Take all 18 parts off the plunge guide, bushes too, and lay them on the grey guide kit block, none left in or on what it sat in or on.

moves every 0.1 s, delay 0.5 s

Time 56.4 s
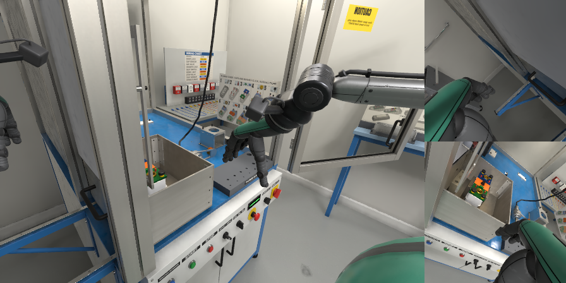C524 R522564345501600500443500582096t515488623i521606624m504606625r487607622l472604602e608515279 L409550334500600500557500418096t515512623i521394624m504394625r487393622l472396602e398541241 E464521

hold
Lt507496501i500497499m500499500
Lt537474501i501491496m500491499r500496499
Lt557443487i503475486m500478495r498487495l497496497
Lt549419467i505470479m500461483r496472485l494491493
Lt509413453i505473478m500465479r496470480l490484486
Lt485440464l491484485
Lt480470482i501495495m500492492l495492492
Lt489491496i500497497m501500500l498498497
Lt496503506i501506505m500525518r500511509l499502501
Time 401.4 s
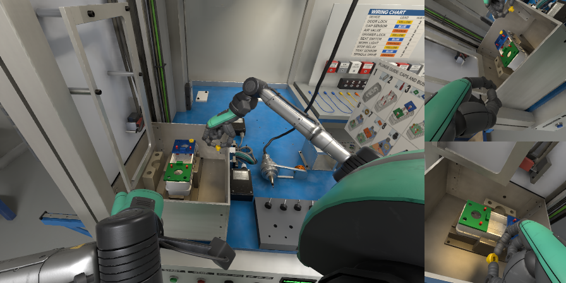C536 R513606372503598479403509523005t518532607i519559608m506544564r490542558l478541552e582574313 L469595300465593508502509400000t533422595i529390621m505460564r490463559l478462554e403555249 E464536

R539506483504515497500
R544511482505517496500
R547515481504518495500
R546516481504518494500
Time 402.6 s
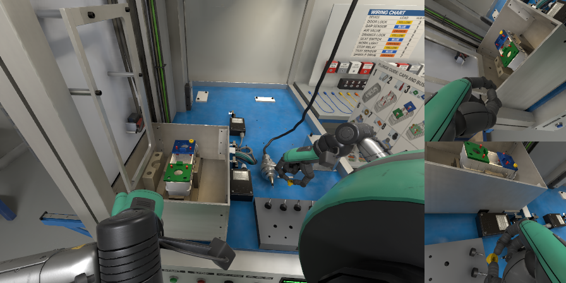C536 R566618345505599490433511574005t518532607i519559608m506544564r490542558l478541552e601588256 L469596300465593508502509400000t533422595i529390621m505460564r490463559l478462554e403555249 E464536

R544519481505517494500
R544519481505517494500
R543519481504517494500
R542518482504517494500
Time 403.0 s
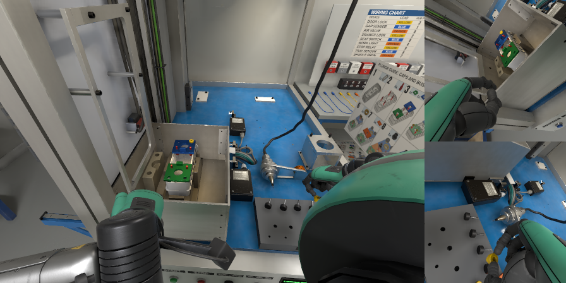C536 R586627337512599494456510589005t518532607i519559608m506544564r490542558l478541552e595589237 L469596300465593508502509400000t533422595i529390621m505460564r490463559l478462554e403555249 E464536

R539517483504516494500
R534516485504514495500
R525515490504511496500
R517514493503509497500
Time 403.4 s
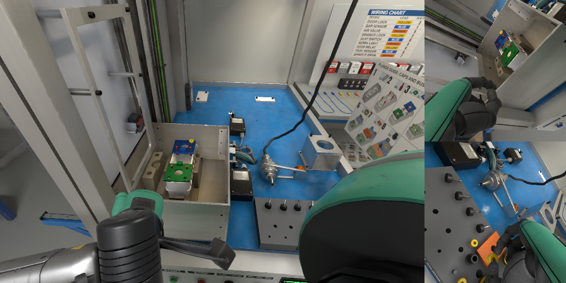C536 R608636328520598498484506599005t518532607i519559608m506544564r490542558l478541552e587590225 L469596300465593508502509400000t533422595i529390621m505460564r490463559l478462554e403555249 E464536

R511514496501505498500
R506515498
R502517499
R501517500
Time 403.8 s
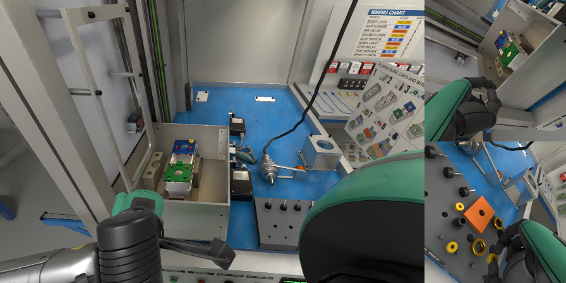C536 R620642322525597499502501600005t518532607i519559608m506544564r490542558l478541552e580592221 L469596300465593508502509400000t533422595i529390621m505460564r490463559l478462554e403555249 E464536

R500516500
R499512500
R499506500
hold
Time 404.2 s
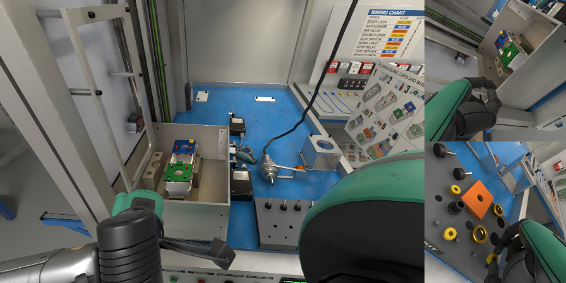C536 R624649321527596498507500600005t518532607i519559608m506544564r490542558l478541552e578594221 L469596300465593508502509400000t533422595i529390621m505460564r490463559l478462554e403555249 E464536

hold
R500503500i500495498
R500502500t500501500i500498499
R500501500t500499500i501500500
